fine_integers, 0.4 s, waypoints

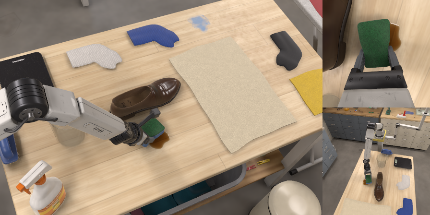R 707 1 31, 57 21 -80, 34 -94 0, 51. Camera 395 -514 1165, 30 44 -85, 90 -42 10
70715,53,3071,-28318,-4977,-9528,5052

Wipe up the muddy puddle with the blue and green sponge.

72852,-2497,1772,-28316,-4971,-9549,4928
